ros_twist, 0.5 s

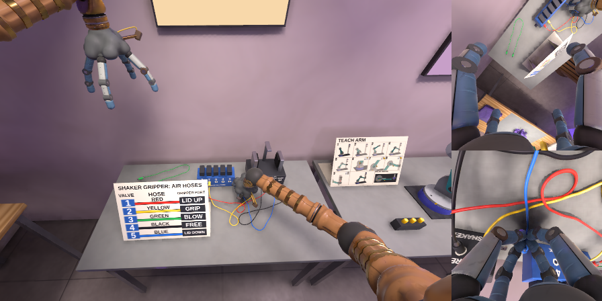R 747 -112 30, 37 13 -92, 37 89 28, 5, tips 0 -12 177, 12 0 176, 0 12 177, -14 0 177. L 765 336 657, 0 0 -100, 0 -100 0, 195, tips 0 110 179, 110 0 179, 0 -110 179, -110 0 179. Base. Camera 121 -1 962, 72 -3 -70, -4 -100 0

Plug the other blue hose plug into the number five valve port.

right_twist: {linear: {x: -0.065, y: -0.019, z: 0.034}, angular: {x: -0.05, y: 0.14, z: -0.10}}
right_gripper: {position: 0.000}
right_thumb: {thumb_x: 0.000, thumb_y: 0.000, thumb_z: 0.000}
right_index: {index_x: 0.000, index_y: 0.000, index_z: 0.000}
right_middle: {middle_x: 0.000, middle_y: 0.000, middle_z: 0.000}
right_ring: {ring_x: 0.000, ring_y: 0.000, ring_z: 0.000}
left_twist: {linear: {x: 0.000, y: -0.001, z: 0.000}, angular: {x: 0.00, y: 0.00, z: 0.00}}
left_gripper: {position: 0.195}
left_thumb: {thumb_x: 0.000, thumb_y: 0.000, thumb_z: 0.000}
left_index: {index_x: 0.000, index_y: 0.000, index_z: 0.000}
left_middle: {middle_x: 0.000, middle_y: 0.000, middle_z: 0.000}
left_ring: {ring_x: 0.000, ring_y: 0.000, ring_z: 0.000}
cmd_vel: {linear: {x: 0.000, y: 0.000}, angular: {z: 0.000}}
